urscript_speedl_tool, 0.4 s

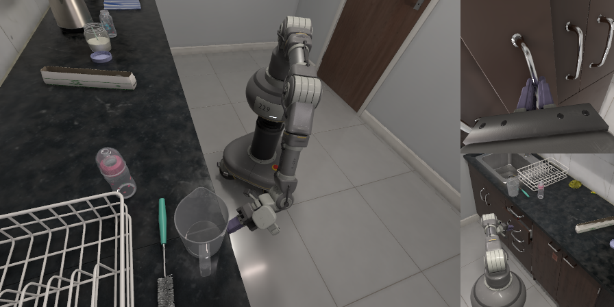R 38 725 278, -82 42 -38, 41 90 12, 12. Camera 759, 6 76 65, 100 -8 0

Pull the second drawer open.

speedl(in_tool([-0.006, 0.045, -0.090, 0.00, 0.00, 0.00]), a=5)
rq_move(232)
